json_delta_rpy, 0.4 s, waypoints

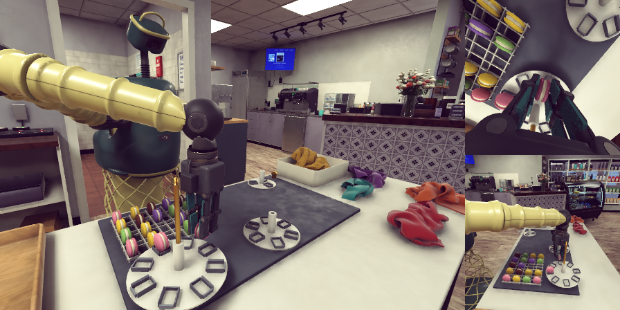R 841 -283 907, -1 0 -100, 99 12 -1, 21. Camera 1190 -568 1180, -66 71 -24, 73 68 2

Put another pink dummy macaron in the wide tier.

{"arm": {"position": {"x": 15.1, "y": 0.2, "z": -10.4}, "rotation": {"roll": -0.2, "pitch": -0.3, "yaw": -8.5}, "grip": 0.00}}
